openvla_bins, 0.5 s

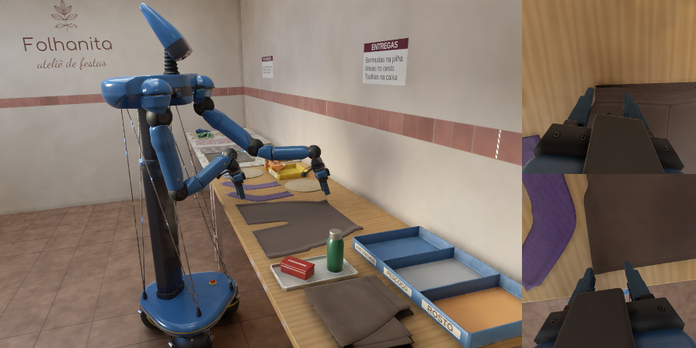R -107 109 1965, 23 92 33, 28 26 -93, 55. L 345 89 1978, 32 90 28, 7 27 -96, 55. Base. Camera 720, -4 -96 -28

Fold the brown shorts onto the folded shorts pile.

128 132 129 128 128 128 149 128 132 129 128 128 128 149 128 128 128
